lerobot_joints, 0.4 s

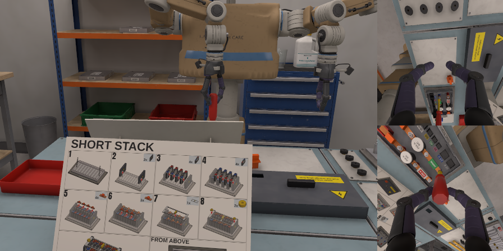R joints 111 -3 -106 101 -69 18 52, 322 -42 221, 0 0 -100, -78 62 0, 24, tips 0 -21 146, 0 21 146. L joints 119 48 -119 117 -75 13 -25, 347 332 226, 0 0 -100, 100 0 0, 24, tips 0 20 146, 0 -20 146. Torso joints 628. Base. Camera 1551 25 537, -94 -12 -32, -13 99 1
{"right_j1.pos": 111.4, "right_j2.pos": -2.6, "right_j3.pos": -106.2, "right_j4.pos": 100.7, "right_j5.pos": -69.3, "right_j6.pos": 17.7, "right_j7.pos": 52.0, "right_grip.pos": 19, "right_thumb_x.pos": 0.0, "right_thumb_y.pos": -20.5, "right_thumb_z.pos": 145.7, "right_index_x.pos": 0.0, "right_index_y.pos": 20.6, "right_index_z.pos": 146.3, "left_j1.pos": 118.9, "left_j2.pos": 48.4, "left_j3.pos": -119.4, "left_j4.pos": 117.1, "left_j5.pos": -75.1, "left_j6.pos": 13.1, "left_j7.pos": -24.7, "left_grip.pos": 19, "left_thumb_x.pos": 0.0, "left_thumb_y.pos": 20.3, "left_thumb_z.pos": 145.7, "left_index_x.pos": 0.0, "left_index_y.pos": -20.4, "left_index_z.pos": 146.2, "t1.pos": 627.7, "forward.pos": 0.0, "left.pos": 0.0, "turn_left.pos": 0.0}

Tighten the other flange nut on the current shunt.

{"right_j1.pos": 110.3, "right_j2.pos": -2.3, "right_j3.pos": -105.0, "right_j4.pos": 100.3, "right_j5.pos": -70.9, "right_j6.pos": 17.1, "right_j7.pos": 104.7, "right_grip.pos": 7, "right_thumb_x.pos": 0.0, "right_thumb_y.pos": -11.4, "right_thumb_z.pos": 142.6, "right_index_x.pos": 0.0, "right_index_y.pos": 7.4, "right_index_z.pos": 142.3, "left_j1.pos": 118.8, "left_j2.pos": 48.4, "left_j3.pos": -119.4, "left_j4.pos": 117.1, "left_j5.pos": -75.0, "left_j6.pos": 13.1, "left_j7.pos": -24.7, "left_grip.pos": 19, "left_thumb_x.pos": 0.0, "left_thumb_y.pos": 20.4, "left_thumb_z.pos": 145.6, "left_index_x.pos": 0.0, "left_index_y.pos": -20.5, "left_index_z.pos": 146.1, "t1.pos": 628.0, "forward.pos": 0.0, "left.pos": 0.1, "turn_left.pos": 0.0}
